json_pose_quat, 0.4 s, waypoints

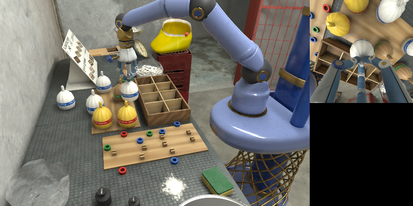R 540 -253 185, 0 0 -100, 2 -100 0, 8, tips 0 -11 147, 11 7 147, -11 6 146. Base. Camera 618 690 632, -18 -83 -53, -98 22 -1
{"arm": {"position": [0.540, -0.253, 0.185], "rotation": [0.002, 1.000, 0.010, 0.002], "gripper": 0.008, "thumb": [0.000, -0.011, 0.147], "index": [0.011, 0.007, 0.147], "middle": [-0.011, 0.006, 0.146]}, "base": [0.000, 0.000, 0.000]}

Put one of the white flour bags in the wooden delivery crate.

{"arm": {"position": [0.454, -0.244, 0.213], "rotation": [-0.001, 1.000, 0.010, -0.001], "gripper": 0.000, "thumb": [0.000, -0.002, 0.142], "index": [-0.001, -0.001, 0.139], "middle": [0.000, 0.000, 0.140]}}
